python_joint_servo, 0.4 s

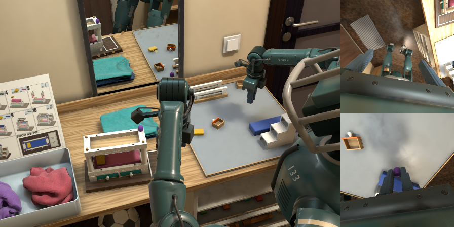R joints 92 95 -108 85 -89 74 3, 323 -613 108, 0 0 -100, -24 -97 0, 18. L joints 111 26 -72 93 -68 115 -106, 406 95 435, 0 0 -100, 0 -100 0, 110. Torso joints 407. Base. Camera 158 775 1205, 27 -71 -65, -94 -34 -1
right.servo_j([1.607, 1.659, -1.878, 1.479, -1.553, 1.297, 0.058])
right.gripper.move(0.018)
left.servo_j([1.940, 0.459, -1.265, 1.618, -1.183, 2.002, -1.844])
left.gripper.move(0.110)
torso.move(0.407)
base.move(0.000, 0.000, 0.000)

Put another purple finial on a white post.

right.servo_j([1.606, 1.528, -1.802, 1.624, -1.582, 1.376, 0.489])
right.gripper.move(0.009)
